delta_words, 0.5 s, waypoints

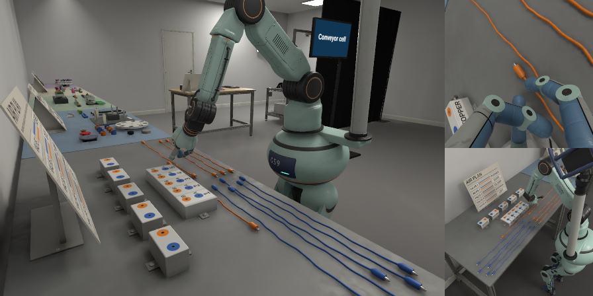R -180 332 983, -46 75 48, 52 66 -54, 26, tips 0 28 103, 15 8 147, -15 9 147. Base. Camera 390, 0 30 95, 100 -1 0

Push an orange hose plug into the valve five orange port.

R left 34 down 35 away 32 cw 10t500500500i500501500m500501500 B500500500
